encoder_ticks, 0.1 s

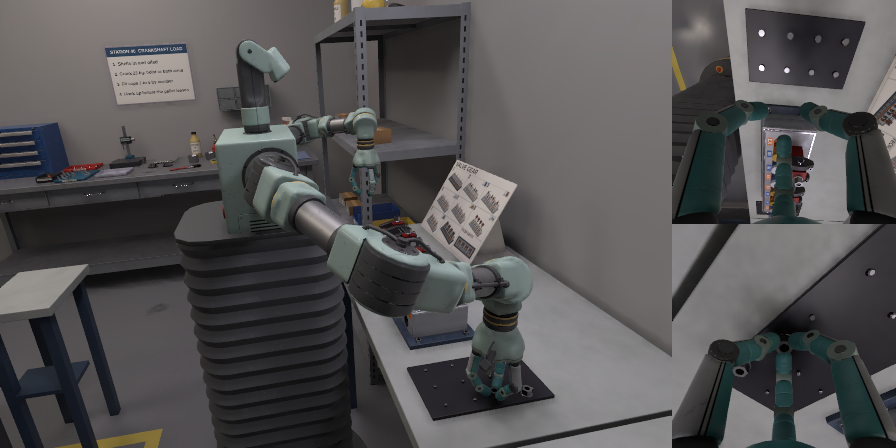R joints 66 70 -88 99 -126 84 79, 421 -445 24, 0 0 -100, -30 95 0, 12, tips 0 -14 146, 12 7 145, -12 7 146. L joints 91 72 -82 124 -126 119 46, 377 357 222, 0 0 -100, 82 57 0, 38, tips 0 27 147, 24 -14 147, -23 -13 147. Torso joints 453. Base. Camera 34 -1056 625, 15 93 -34, 98 -18 -6
2802,2850,1044,3175,614,3006,2945,12,0,-14,146,12,7,145,-12,7,146,3081,2872,1112,3459,617,3407,2574,38,0,27,147,24,-14,147,-23,-13,147,453,0,0,2048

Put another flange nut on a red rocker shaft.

2804,2852,1044,3178,614,3008,2944,0,0,2,138,-6,-3,134,6,-4,134,3081,2872,1112,3458,617,3407,2574,38,0,27,147,24,-14,147,-23,-13,146,453,0,0,2048
